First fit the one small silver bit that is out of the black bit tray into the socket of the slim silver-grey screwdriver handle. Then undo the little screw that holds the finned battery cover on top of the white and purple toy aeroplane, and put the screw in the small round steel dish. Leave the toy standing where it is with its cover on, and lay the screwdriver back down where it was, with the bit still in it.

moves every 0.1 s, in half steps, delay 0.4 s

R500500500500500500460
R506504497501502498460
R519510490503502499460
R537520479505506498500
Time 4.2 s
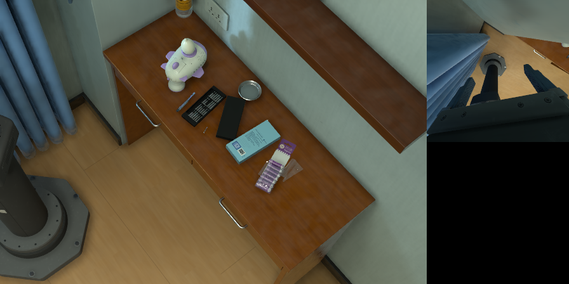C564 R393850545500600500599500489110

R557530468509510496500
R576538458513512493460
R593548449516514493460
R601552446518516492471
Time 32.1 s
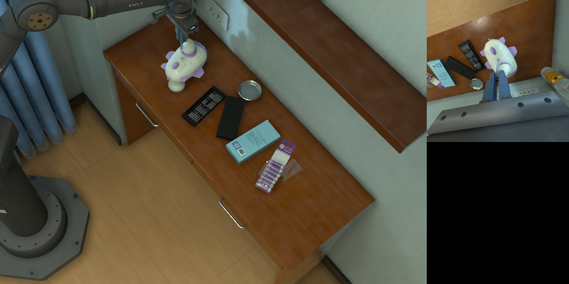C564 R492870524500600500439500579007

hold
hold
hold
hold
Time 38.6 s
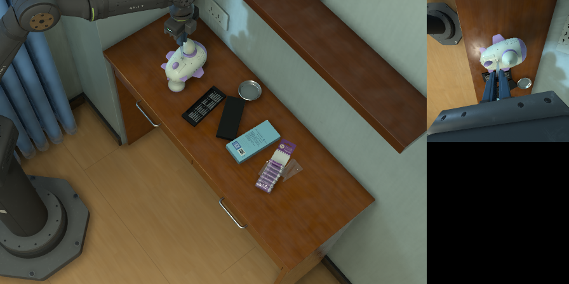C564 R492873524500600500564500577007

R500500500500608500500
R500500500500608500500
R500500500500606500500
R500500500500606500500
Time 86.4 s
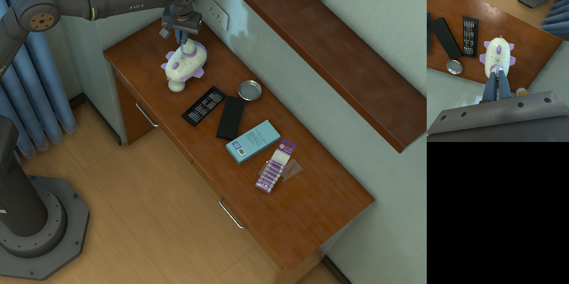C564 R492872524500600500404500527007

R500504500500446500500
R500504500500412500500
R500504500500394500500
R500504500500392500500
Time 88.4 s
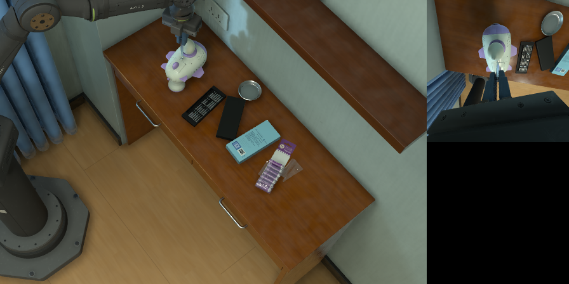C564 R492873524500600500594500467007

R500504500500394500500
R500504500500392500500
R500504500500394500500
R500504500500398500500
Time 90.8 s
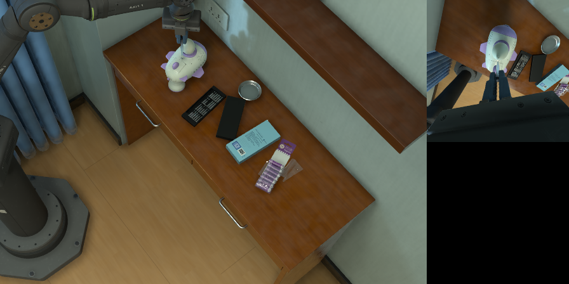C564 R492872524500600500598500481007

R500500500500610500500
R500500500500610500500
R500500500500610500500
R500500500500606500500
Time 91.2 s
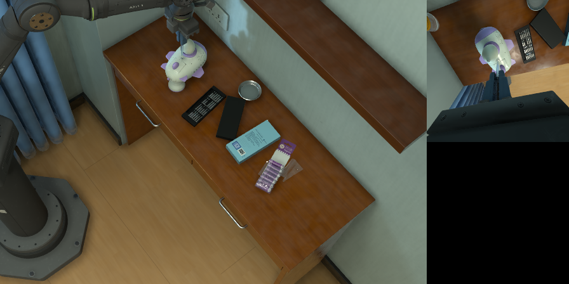C564 R492872524500600500554500416007

R500500500500610500500
R500500500500610500500
R500500500500608500500
R500500500501610498500
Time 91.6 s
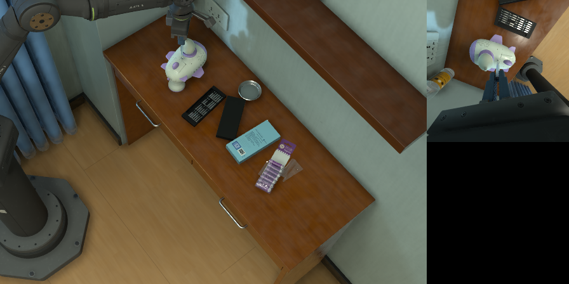C564 R492872524500600500477500403007

R500500500501608498500
R500498500500608500500
R500500500500602500500
R500500500500564500500
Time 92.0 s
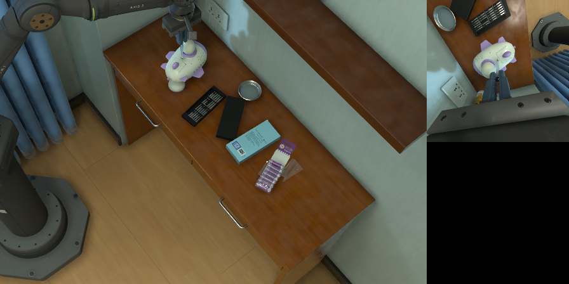C564 R492872524500600500413500450007

R500500500500526500500
hold
hold
hold
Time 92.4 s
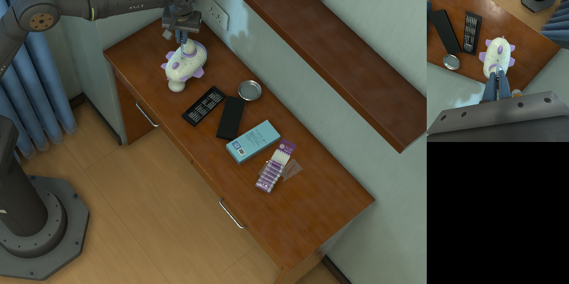C564 R492872524500600500403500523007

R500502500
R500506500
R500506500
R500506500
R500504500500492500500
R500504500500478500500
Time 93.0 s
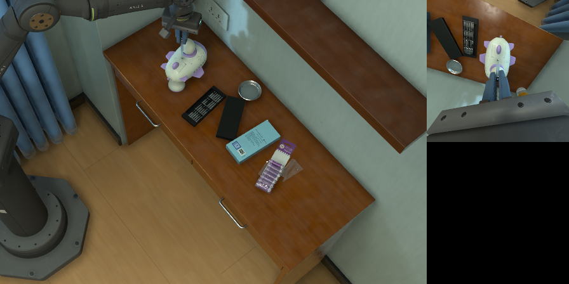C564 R492872524500600500404500527007

R500504500500444500500
R500504500500412500500
R500504500500398500500
R500504500500392500500
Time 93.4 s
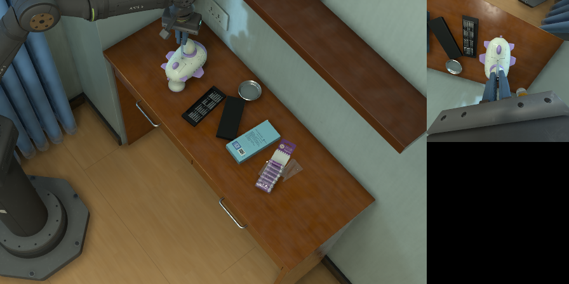C564 R492873524500600500403500525007

R500504500500392500500
R500504500500392500500
R500504500500394500500
R500504500499394502500
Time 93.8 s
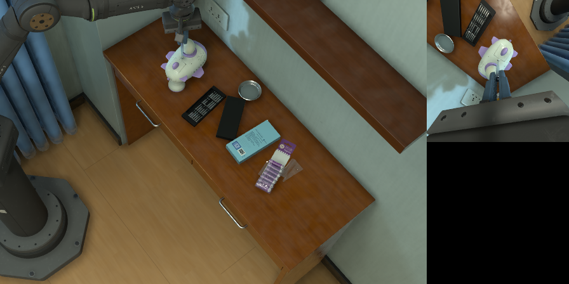C564 R492873524500600500405500469007

R500504500500394500500
R500504500500392500500
R498504499500394500500
R500504500500390500500
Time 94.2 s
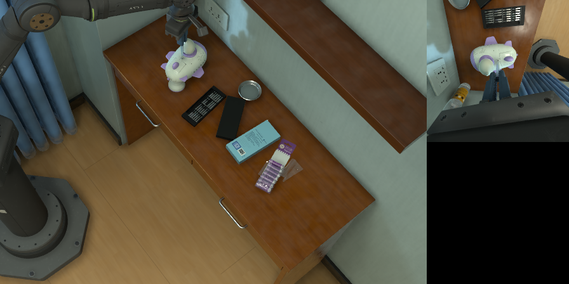C564 R492873524500600501456501410007

R500504500500394500500
R500504500500394500500
R500504500500394500500
R500504500500394500500
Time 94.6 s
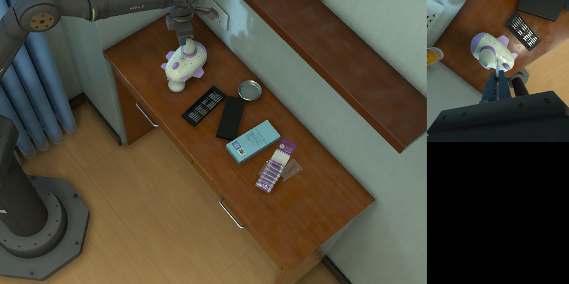C564 R492873524500600500534500406007

R500504500500390500500
R500504500500394500500
R500504500500392500500
R500504500500392500500
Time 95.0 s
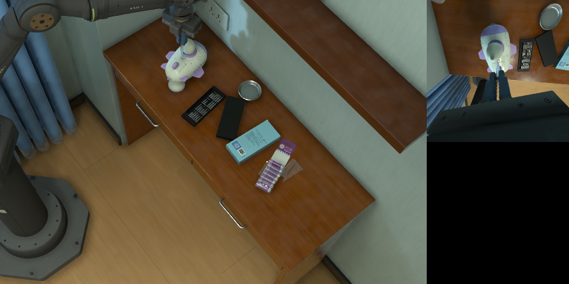C564 R492873524500600500591500457007

R500504500500394500500
R500504500500392500500
R500504500500392500500
R500504500500400500500
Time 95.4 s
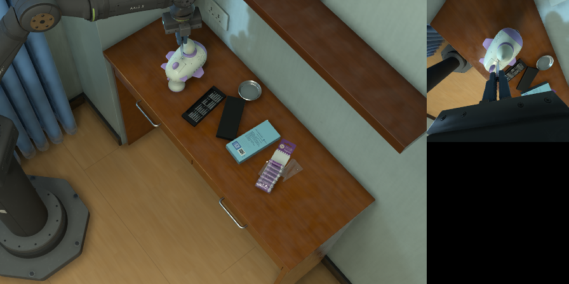C564 R492873524500600500593500536007

R500504500500436500500
R500504500500478500500
hold
hold
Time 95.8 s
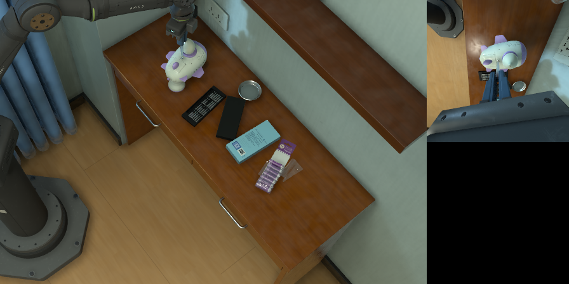C564 R492873524500600500540500592007

R500498500
R500494500500508500500
R500492500500546500500
R500496500500586500500
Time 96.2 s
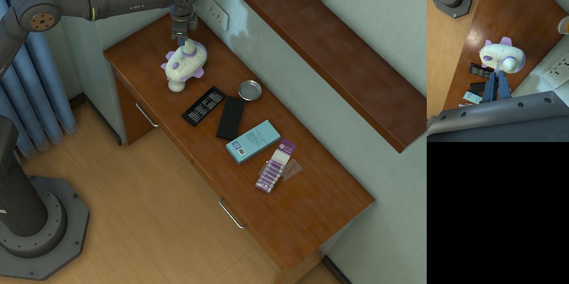C564 R492873524500600500511500599007

R500498500500604500500
R500500500500610500500
R500500500498610499500
R500500500498610499500
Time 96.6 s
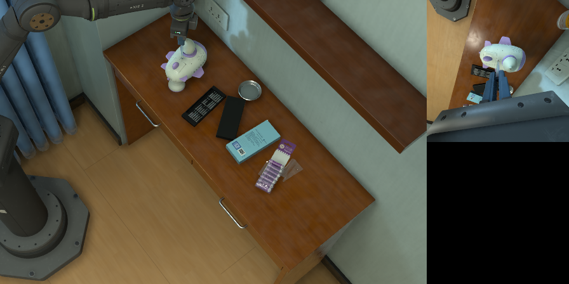C564 R492872524500600500526500597007

R500498500500608500500
R500498500500610500500
R500500500500606500500
R501500503500608500500
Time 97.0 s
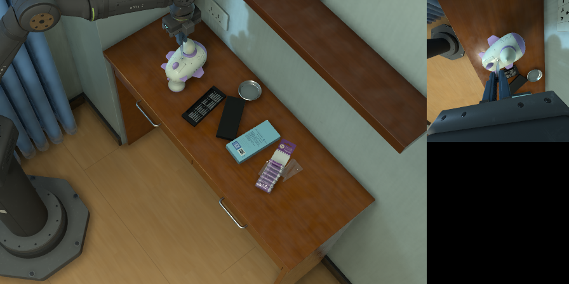C564 R492872524500600500587500549007

R500500500500610500500
R500500500500608500500
R500500500500610500500
R500500500500610500500
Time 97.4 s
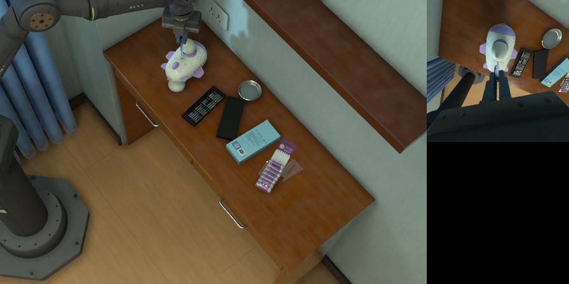C564 R492872524500600500596500472007

R500500500500608500500
R500500500500608500500
R500500500500608500500
R500500500500608500500
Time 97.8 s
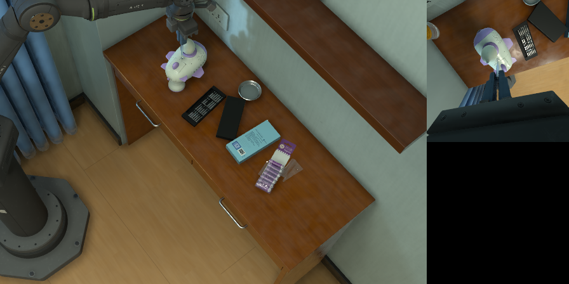C564 R492872524500600500545500411007

R500500500500608500500
R500500500500608500500
R500500500500608500500
R500500500498610499500
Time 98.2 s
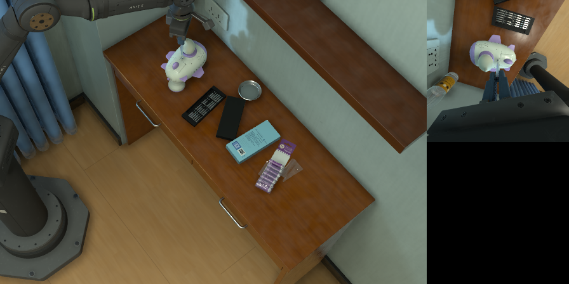C564 R492872524500600500466500406007

R500500500498608499500
R500500500500602500500
R500500500500564500500
R500500500500522500500
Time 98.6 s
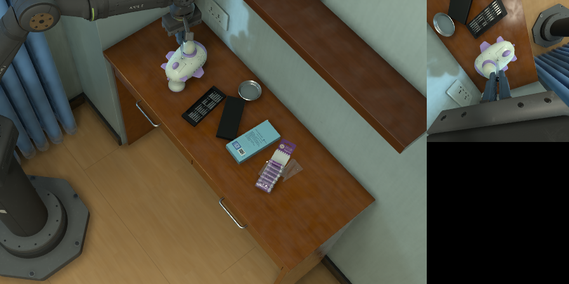C564 R492872524500600500408500460007

hold
R500500500500500500500
hold
hold
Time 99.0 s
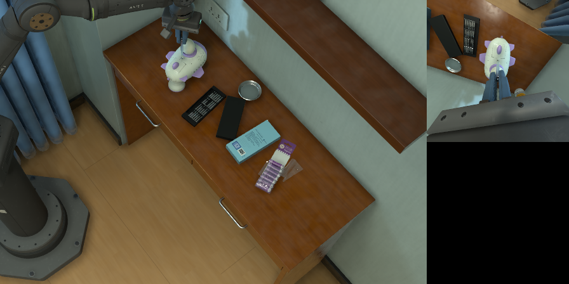C564 R492872524500600500403500526007

R500500500500486500500
R500500500500474500500
R500500500500480500500
hold
hold
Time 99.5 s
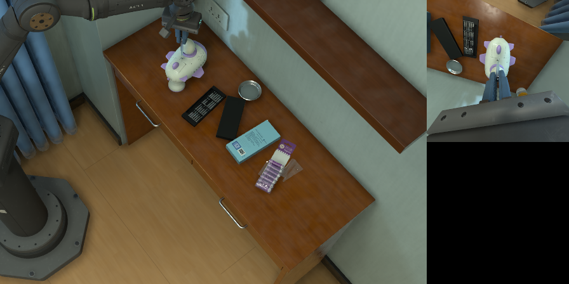C564 R492872524500600500403500526007

hold
hold
R500502500
R500506500
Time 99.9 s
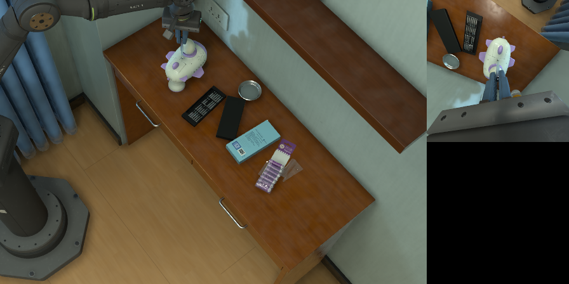C564 R492872524500600500401500515007

R500506500
R500506500
R500504500500492500500
R500504500500478500500
R500504500500446500500
R500504500500412500500
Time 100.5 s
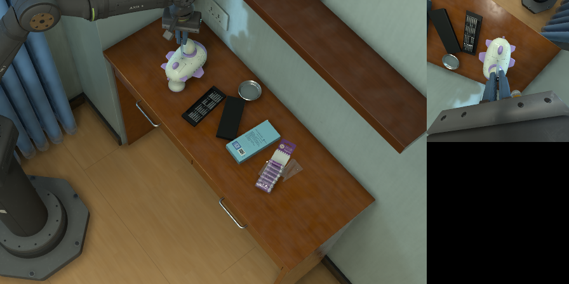C564 R492873524500600500401500515007

R500504500500396500500
R500504500500392500500
R500504500499392502500
R500504500499394502500
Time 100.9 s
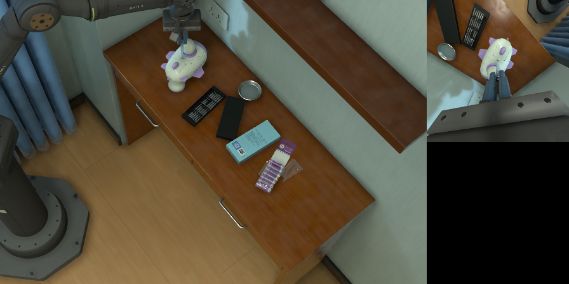C564 R492873524500600500401500486007

R500504500500394500500
R498504499500394500500
R500504500500390500500
R500504500499394502500
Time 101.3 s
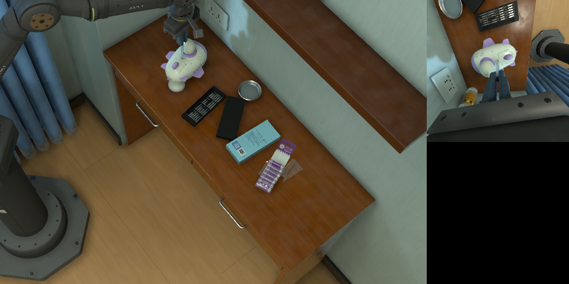C564 R492873524500600500441500419007

R500504500499394502500
R500504500500392500500
R500504500500392500500
R500504500500392500500
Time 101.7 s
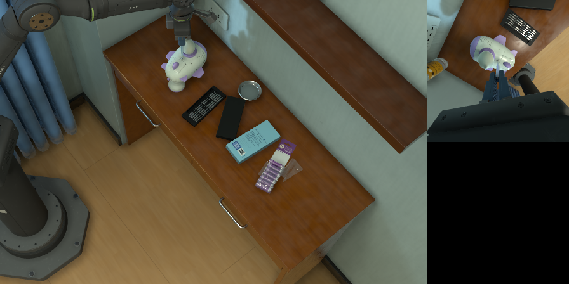C564 R492873524500600500517500401007

R500504500500392500500
R500504500500394500500
R500504500500392500500
R500504500500394500500
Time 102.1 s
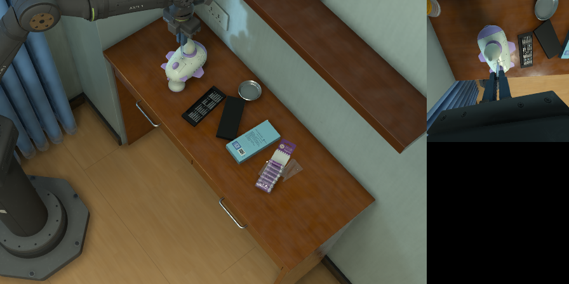C564 R492873524500600500582500443007

R500504500500392500500
R500504500500390500500
R500504500500394500500
R500504500500392500500
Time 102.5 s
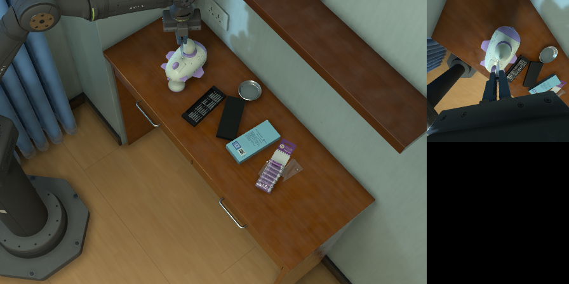C564 R492873524500600500598500519007

R500504500500392500500
R500504500500398500500
R500504500500434500500
hold
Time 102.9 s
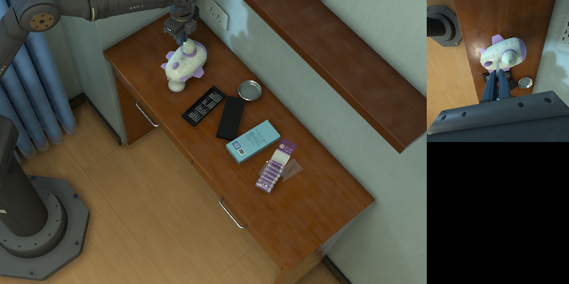C564 R492873524500600500555500584007

hold
hold
R500498500
R500494500500508500500
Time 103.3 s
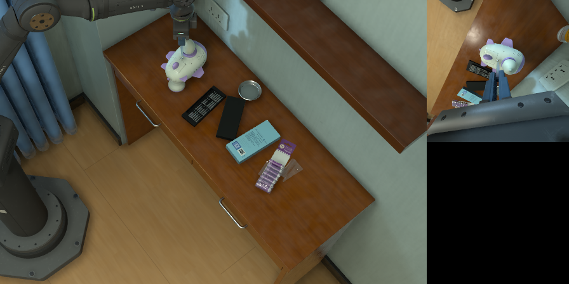C564 R492873524500600500499500600007

R500492500500546500500
R502496501500586500500
R500498500500604500500
R500500500500608500500
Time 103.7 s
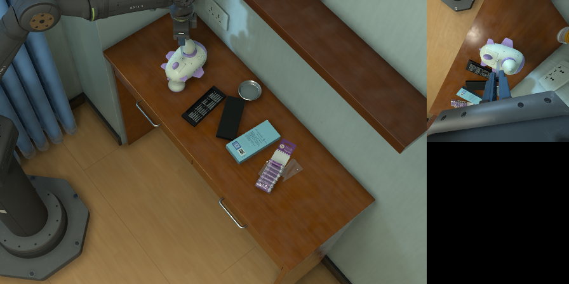C564 R492873524500600500500500600007

R500498500500608500500
R500500500500610500500
R500500500500608500500
R500500500500608500500
